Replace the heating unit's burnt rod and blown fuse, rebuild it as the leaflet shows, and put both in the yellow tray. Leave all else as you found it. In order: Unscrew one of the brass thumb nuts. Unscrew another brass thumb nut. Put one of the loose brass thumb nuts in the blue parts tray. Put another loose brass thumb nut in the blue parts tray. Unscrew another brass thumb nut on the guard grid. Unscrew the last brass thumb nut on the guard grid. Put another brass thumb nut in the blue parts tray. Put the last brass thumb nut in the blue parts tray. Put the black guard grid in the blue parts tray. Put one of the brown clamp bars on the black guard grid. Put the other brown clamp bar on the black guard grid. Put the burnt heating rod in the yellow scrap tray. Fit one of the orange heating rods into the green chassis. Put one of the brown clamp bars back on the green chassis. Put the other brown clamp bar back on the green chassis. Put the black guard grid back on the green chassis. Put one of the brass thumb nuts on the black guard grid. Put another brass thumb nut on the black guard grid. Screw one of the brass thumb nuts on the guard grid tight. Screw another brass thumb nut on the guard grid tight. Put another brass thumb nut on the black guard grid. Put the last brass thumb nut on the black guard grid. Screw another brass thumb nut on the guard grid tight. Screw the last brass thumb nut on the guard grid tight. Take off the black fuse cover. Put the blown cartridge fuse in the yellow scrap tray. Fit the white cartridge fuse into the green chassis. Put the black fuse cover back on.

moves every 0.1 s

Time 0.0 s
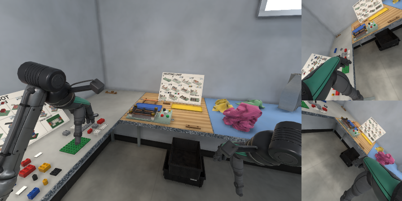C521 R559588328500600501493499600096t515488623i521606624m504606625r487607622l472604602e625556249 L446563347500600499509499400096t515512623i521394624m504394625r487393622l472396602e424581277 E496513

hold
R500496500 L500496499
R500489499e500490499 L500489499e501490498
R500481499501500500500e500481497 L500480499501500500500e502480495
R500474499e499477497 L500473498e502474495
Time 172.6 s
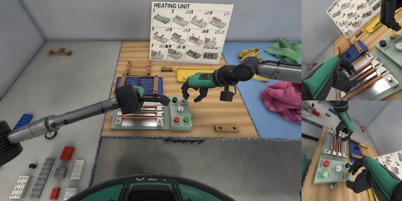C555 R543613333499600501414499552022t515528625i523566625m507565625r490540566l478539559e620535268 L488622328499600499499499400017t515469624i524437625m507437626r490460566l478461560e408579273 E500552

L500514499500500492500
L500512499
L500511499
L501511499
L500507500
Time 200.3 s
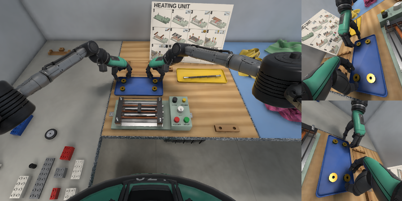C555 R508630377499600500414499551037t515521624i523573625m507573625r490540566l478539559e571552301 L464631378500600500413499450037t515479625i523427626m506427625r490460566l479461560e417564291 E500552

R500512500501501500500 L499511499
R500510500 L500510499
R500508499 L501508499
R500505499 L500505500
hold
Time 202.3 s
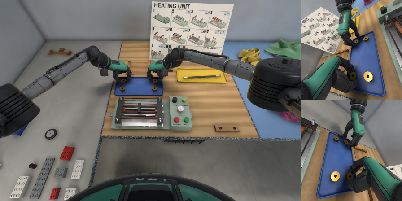C555 R508634377499600501415499552021t515528625i524564625m506565626r490540566l478539559e569555300 L464635377500600500413499450022t515471624i524434625m506433625r490460566l479461559e419566291 E500552

Rt501516495i499494498m500492497r500501498l501500498 Lt500499500i500501500m500501500r500500501
Rt502522493i498491497m500490496r500500497 Lt501486496i499506498m500505498r500500498l500500498
Rl501500497 Lt503475490i498511496m500510495r500500497
Rt502522493i498489497m499487495r500500497 Lt503471488i498514495m499513494r500500497l501500497
Rr500500497l501500498 L500499500r500500497l501499498
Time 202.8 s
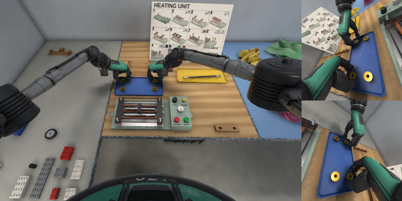C555 R508634377499600501415499552018t516530624i523564625m506563625r490540563l479539556e569555300 L464635377500600500413499450017t516468623i524435625m506435625r490460563l479460557e419566291 E500552

Rt502522492l500500498 Lt503473489i498516494m499515494r500500497l501499498
Rt502523492i499489496r500500497l500500498 Ll500500498
Rt502524491i499488496l500500498 Lr500500497l500500498
R500499500r500501497l500501498
R500495500t502525491m500488495l500501498 L500496499i497515495r500499497l500499498
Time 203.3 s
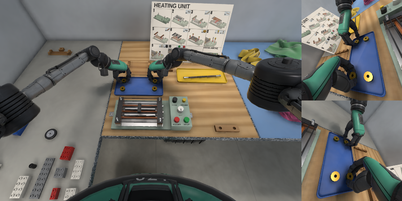C555 R508634377499600501415499552017t515531624i525563625m506563625r490540559l479540553e569555300 L464635377500600500413499450016t516468624i525437625m505436625r490460559l478460554e419566291 E500552

R500491499i497488496r500501498 L500491499
R500485499t503525490m500487494r500501498l500501499e507488503 L499484499e492491501
R500478499l500501499e509484503 L500478500r500499498l500499498e490489502
R501473500t503525491r500501499e510483503 L500474500
R501473500 L500473500
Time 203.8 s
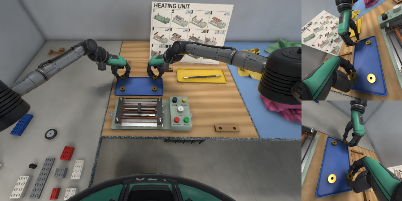C555 R507625376499600501415499552017t516531624i524564625m506563625r490542556l478541551e573549302 L464626377499600500413499450016t516468624i525437625m505436625r490459556l478458551e414562291 E500552

R501476501 L499476500r500498499
R500483500r499501499 L500483499
R500491500 L500490500
hold
Rt502523492m499488495r500501500
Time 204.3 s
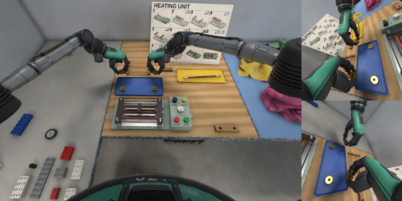C555 R508617377499600501415499552018t515531624i524564625m506563625r490543556l478542551e576545302 L464618378499600500413499450016t516468624i525437625m505436625r490457556l478458551e412560291 E500552

hold
hold
hold
R500500499
hold
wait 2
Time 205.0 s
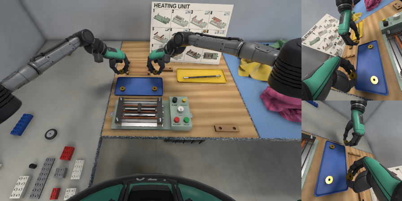C555 R508617377499600501415499552017t515531624i524564625m505562625r490543556l478542551e576545302 L464618377500600500413499450016t516468624i525437625m505436625r490457556l478458551e412560291 E500552

R501500495500491500500 L500499495500496500500
R502500490500482500500 L501499490500491500500
R502499486500473500500 L501499485500487500500
R502497484499465500500 L501498481500484500500t502472488
R502497481499460500500 L501498477500480500500
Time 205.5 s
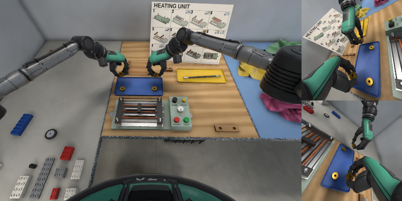C555 R509617372499600501403499523017t515531624i524564625m505562625r490543556l478542551e573549301 L464618373499600500422499438016t516468624i525437625m505436625r490457556l478458551e404560285 E500552

R502498479499458500500e472500506 L502498474500477500500
R502498479499457499500e463497505 L503498473500477499500
R502498480500458499500e457497505 L503498475499478499500
R502499480499460500500e453496502 L502497478499481499500
R502499481499462499500e446497498 L502499479500483500500
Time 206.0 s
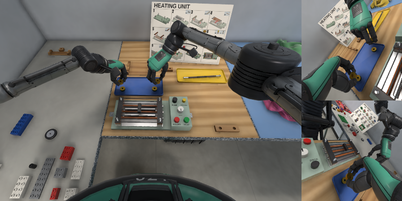C555 R510617362499600500419499441017t515531624i524564625m505562625r490543556l478542551e554549304 L465617358500600500456500410016t515467623i525437625m505436625r490457556l478458551e394560276 E500552

R501498483499467499500e454498495 L502501478500486500500
R500498482499472499500e469498495 L502500479500488500500
R501498483500474499500 L502502479499492500500t503473489i496516494m501514494
R502499481500475498500 L502501482500496500500
R505501477500481498500 L502503483
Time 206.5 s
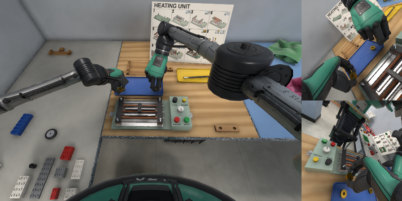C555 R510616353500600499461499408017t515531624i524564625m505562625r490543556l478542551e545548303 L466618347501600500474500404016t515468624i523437625m506436625r490457556l478458551e391562271 E500552

R504501474499487499500 L502502484
R504501475499494500500 L501501487
R502501480 L501501491
R501500489 L500501495
hold
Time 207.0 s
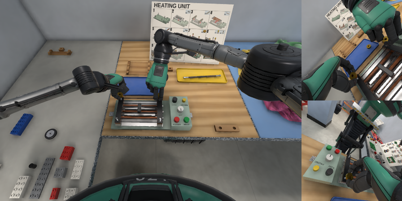C555 R511617342501600499473499404017t515531624i524564625m505562625r490543556l478542551e562549303 L467619341501600500474500404017t515468624i523437625m506436625r490457556l478458551e389562268 E500552

R500500500
Rt501523492m501488495
hold
hold
R500502500500499501500 L500501499500499500500
